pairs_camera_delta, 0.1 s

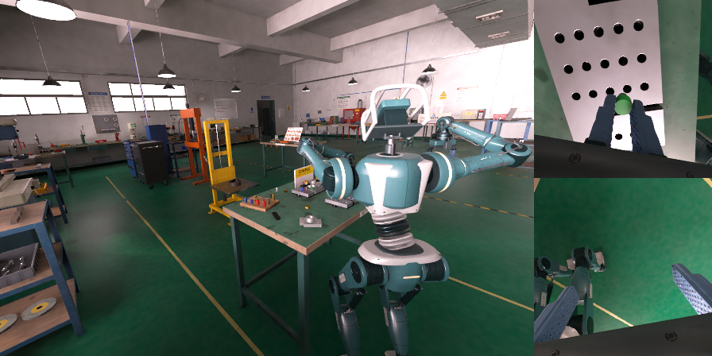R 931 -85 1201, 6 96 27, 100 -7 2, 110. L 509 71 1402, 11 95 29, 35 24 -91, 19. Base. Camera 568, -6 -96 -27

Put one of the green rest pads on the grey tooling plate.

R: position x=+0 y=+0 z=+0 | L: position x=+7 y=+18 z=+1 rotation rx=-1.4 ry=-1.3 rz=+2.6 grip=-19 | base forward=+0 left=+0 turn_left=+0.0
